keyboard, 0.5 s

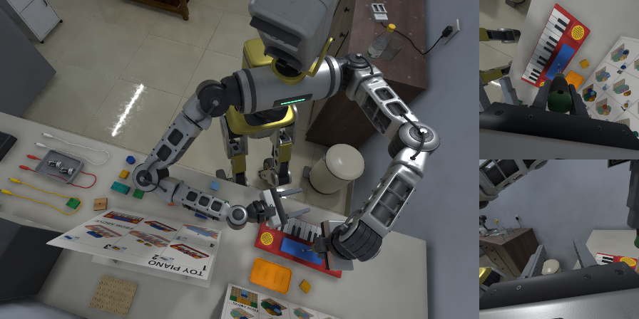R 235 721 180, 96 6 27, 27 0 -96, 54. L 268 695 42, 0 100 0, -1 0 -100, 32. Base. Camera 937, 5 92 40, 100 -6 0

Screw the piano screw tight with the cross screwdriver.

L> f22 s1 e1 x10
